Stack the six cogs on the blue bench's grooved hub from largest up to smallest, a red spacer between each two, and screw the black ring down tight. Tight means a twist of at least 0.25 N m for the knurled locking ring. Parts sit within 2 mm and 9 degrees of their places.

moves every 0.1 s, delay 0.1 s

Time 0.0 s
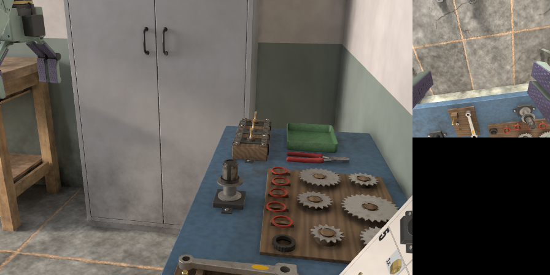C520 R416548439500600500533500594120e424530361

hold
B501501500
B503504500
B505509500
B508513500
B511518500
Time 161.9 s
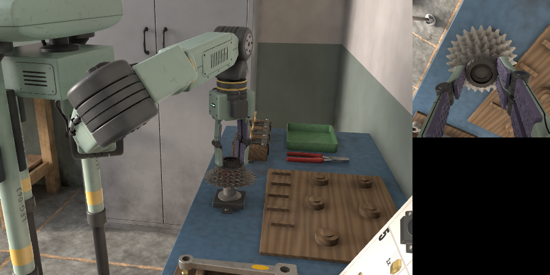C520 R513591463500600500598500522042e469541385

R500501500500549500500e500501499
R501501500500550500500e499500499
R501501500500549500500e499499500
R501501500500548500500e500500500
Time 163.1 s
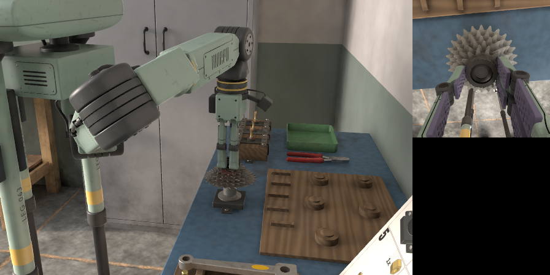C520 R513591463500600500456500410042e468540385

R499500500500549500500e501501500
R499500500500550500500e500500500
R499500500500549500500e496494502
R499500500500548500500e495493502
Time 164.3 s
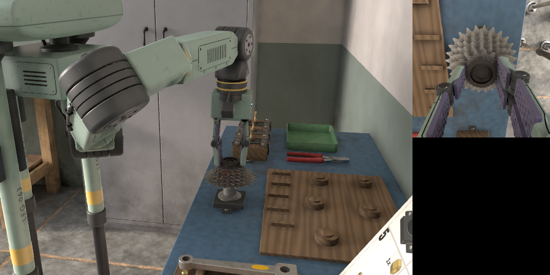C520 R513591463500600500402500517046e465536386

hold
hold
hold
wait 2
R500500500500477500500
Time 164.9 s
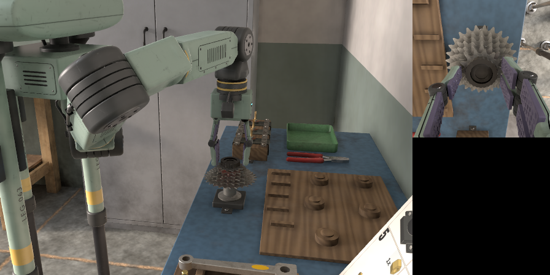C520 R513591463500600500402500517054e465536386

R499500500500455500500
R500501500500447500500e522535493
R500501500500447500500e520530496
R501500500500447500500e511515499
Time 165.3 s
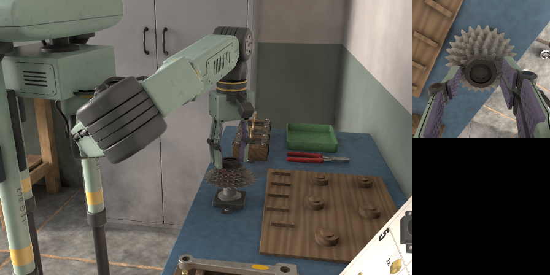C520 R513591463500600500416500446054e473548383

R500500500499447500500e505505500
R500500500499448500500e503503500
R500500500500448500500e501501500
R500500500500447500500e498497500
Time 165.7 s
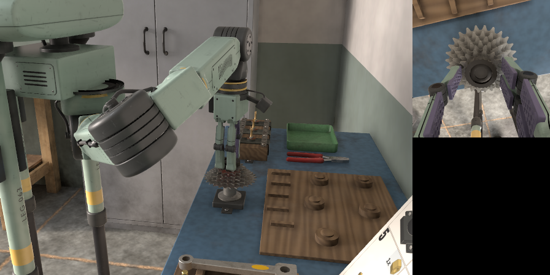C520 R514591463500600500481500402054e475550384

R500500500500447500500e498497500
R500500500500448500500e500500500
R500500500500446500500e501501500
R500500500500446500500e499499500
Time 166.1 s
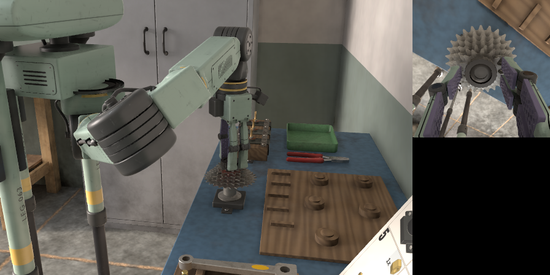C520 R513591463500600500559500419054e475550384

R500500500500448500500e497497500
R500500500500446500500e502503500
R500500500500446500500e502503500
R500500500500446500500e500500500
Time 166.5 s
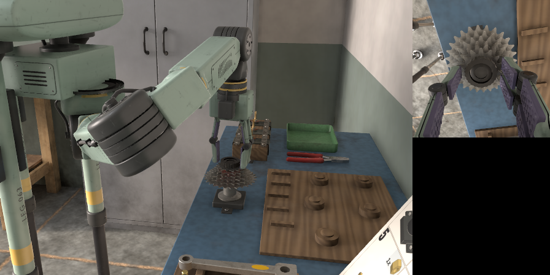C520 R514591463500600500599500487054e475550384

R499500500500447500500e500500500
R500500500500446500500e500500500
R500500500500448500500e499498501
R500500500500447500500e498497501
